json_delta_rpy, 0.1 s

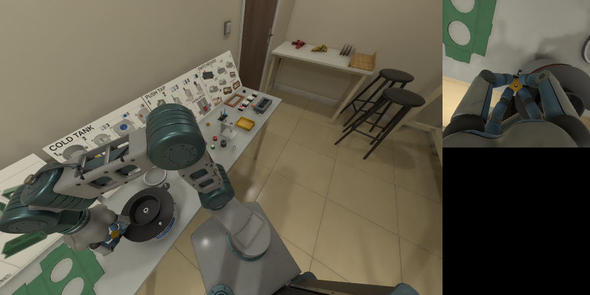R 240 403 136, 0 1 -100, 8 -100 0, 21, tips 0 -21 158, 20 0 158, 0 19 157, -20 0 158. Base. Camera 10 131 680, 58 -28 -77, -43 -90 0

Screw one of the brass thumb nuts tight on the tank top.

{"arm": {"position": {"x": 0.3, "y": 0.6, "z": -0.1}, "rotation": {"roll": 0.1, "pitch": 0.0, "yaw": 2.8}, "grip": 0.04, "thumb": {"thumb_x": 0.0, "thumb_y": -4.1, "thumb_z": 2.1}, "index": {"index_x": 6.1, "index_y": 0.0, "index_z": 3.1}, "middle": {"middle_x": 0.5, "middle_y": 5.6, "middle_z": 2.9}, "ring": {"ring_x": -6.1, "ring_y": 0.0, "ring_z": 2.9}}}
